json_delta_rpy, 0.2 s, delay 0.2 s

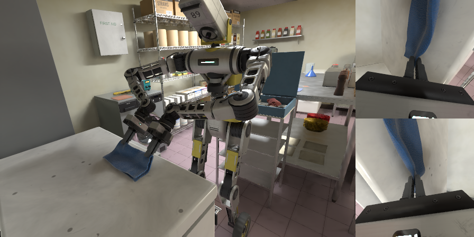R 515 -197 899, 75 -3 -66, 66 -2 75, 6. L 520 -21 898, 75 -2 -66, -66 2 -75, 6. Base. Camera 890 481 1266, -70 -63 -34, -65 76 -6

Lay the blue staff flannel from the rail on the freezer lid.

{"right": {"position": {"x": -11.7, "y": 0.2, "z": -7.5}, "rotation": {"roll": -0.2, "pitch": -2.8, "yaw": 0.0}}, "left": {"position": {"x": -11.9, "y": 0.3, "z": -7.6}, "rotation": {"roll": -0.5, "pitch": -2.4, "yaw": 0.0}}}
